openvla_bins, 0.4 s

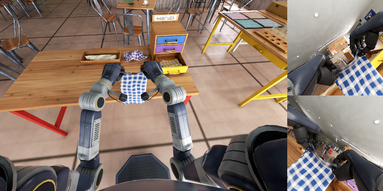R 4 -128 571, -31 -13 94, -30 -93 -23, 0, tips 17 47 121, 23 59 126, 5 59 126, -13 52 122, -27 54 109. L -113 -121 564, 19 -17 97, -17 96 21, 0, tips 16 -44 122, 19 -56 126, 4 -53 124, -12 -48 121, -27 -49 110. Base. Head -6 54. Camera 663, 0 -58 -81

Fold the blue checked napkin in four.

126 111 153 122 130 126 0 128 128 128 128 128 128 128 128 128 128 128 128 128 128 128 126 111 152 121 126 130 0 128 128 128 128 128 128 128 128 128 128 128 128 128 128 128 128 128 128 128 128
